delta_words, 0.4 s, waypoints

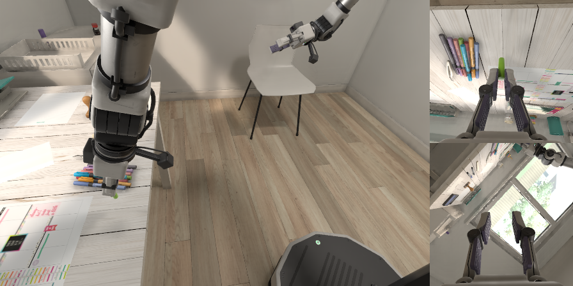R 222 242 778, -86 15 -49, 27 -69 -67, 34. L -215 383 281, -36 93 6, 6 9 -99, 10. Camera 1234, 2 67 74, 100 -2 0

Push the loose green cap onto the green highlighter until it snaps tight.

R left 52 down 21 near 60 tipaway 9 ccw 18 tipleft 5 L right 67 up 34 away 64 tipaway 15 cw 25 tipleft 2 close 10
